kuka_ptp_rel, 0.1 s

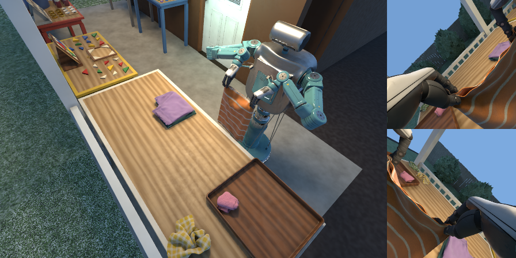R joints 85 37 -61 140 48 -105 75, 431 -108 1133, 24 4 -97, 96 15 25, 0, tips 14 39 125, 22 50 126, 3 50 126. L joints 86 41 -62 141 49 -103 76, 429 123 1132, 25 -4 -97, -96 14 -25, 0, tips 19 -39 126, 26 -51 126, 4 -48 126. Torso joints 327. Base. Camera 1275 599 1970, -40 -49 -77, -80 60 4

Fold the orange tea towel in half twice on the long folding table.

R: PTP_REL {A1 -0.32, A2 0.13, A3 -0.41, A4 -1.82, A5 -1.53, A6 1.85, A7 -1.56}
L: PTP_REL {A1 -0.40, A2 -0.23, A3 -0.45, A4 -1.85, A5 -1.57, A6 1.42, A7 -1.28}
